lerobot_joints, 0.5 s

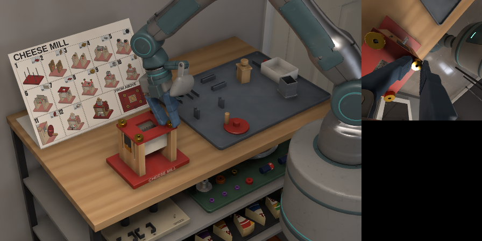R joints -39 36 101 5 62 -81, 385 316 159, -30 -14 -94, -84 -43 33, 23. Torso joints 269. Base. Camera -759 1073 1165, 67 -46 -59, -56 -83 1
{"j1.pos": -39.2, "j2.pos": 35.8, "j3.pos": 101.4, "j4.pos": 5.4, "j5.pos": 61.6, "j6.pos": -81.4, "grip.pos": 26, "t1.pos": 269.2, "forward.pos": 0.0, "left.pos": 0.0, "turn_left.pos": 0.0}

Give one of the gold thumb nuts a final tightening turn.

{"j1.pos": -38.1, "j2.pos": 36.5, "j3.pos": 102.0, "j4.pos": 8.1, "j5.pos": 60.1, "j6.pos": -75.9, "grip.pos": 0, "t1.pos": 268.6, "forward.pos": 0.1, "left.pos": -0.2, "turn_left.pos": 0.0}
